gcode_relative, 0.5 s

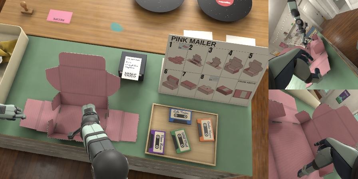R 526 -73 58, -2 -1 -100, 95 30 -3, 62, tips 13 -11 103, 13 90 104, 5 37 62, -8 34 55. L 508 215 82, 1 -26 -97, -3 96 -26, 18, tips 14 -18 91, 14 -61 92, 5 -36 62, -8 -34 56. Base. Camera 224 -263 1100, 38 0 -92, 1 -100 1

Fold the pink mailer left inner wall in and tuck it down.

T1 G91 G1 X-80.5 Y1.2 Z27.9 A-0.4 B1.1 C-3.1 S61.7
T2 G91 G1 X29.3 Y4.3 Z-27.4 A-1.8 B0.1 C-1.5 S17.9
